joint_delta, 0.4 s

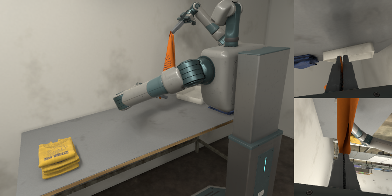R joints 95 29 -43 77 116 -92 -27, 638 -75 597, 0 82 -57, -100 0 0, 2. L joints 61 34 -73 83 120 -48 -67, 660 1 102, 0 -88 -48, 100 0 0, 3. Torso joints 722. Base. Camera -636 835 665, 84 -43 -34, -48 -87 -8

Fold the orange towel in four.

R498518485488512488472498 L513541505504508461495497 T499 B500500500
